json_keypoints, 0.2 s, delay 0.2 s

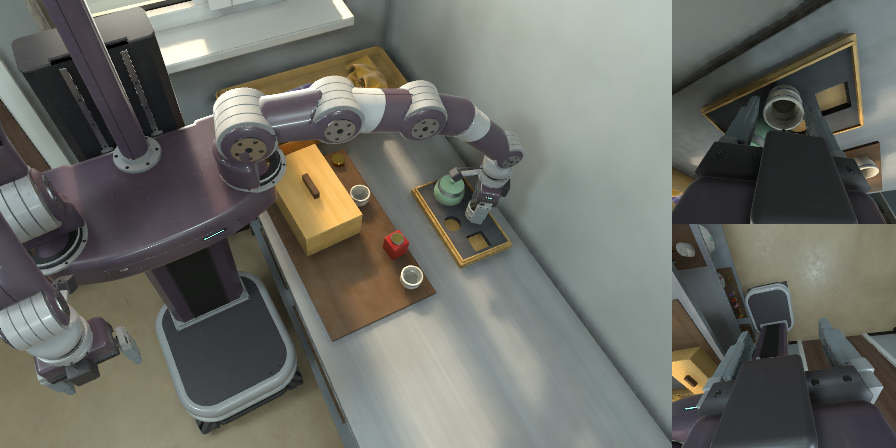R 305 -170 311, 0 0 -100, 0 -100 0, 94. L 214 711 59, 0 0 -100, 77 -64 0, 68. Base. Camera 663 34 1107, -46 27 -85, 46 88 3
{"right": {"points": [305.0, -170.1, 431.5, 304.8, -113.2, 311.4, 304.8, -227.2, 311.6]}, "left": {"points": [214.5, 711.4, 179.3, 248.1, 683.5, 59.3, 180.5, 739.3, 59.4]}, "base": [0.0, 0.0, 0.000]}

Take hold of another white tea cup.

{"right": {"points": [305.0, -170.1, 431.5, 304.8, -113.1, 311.5, 304.8, -227.1, 311.5]}, "left": {"points": [208.9, 704.5, 236.7, 242.8, 677.2, 116.7, 174.7, 732.3, 116.8]}}
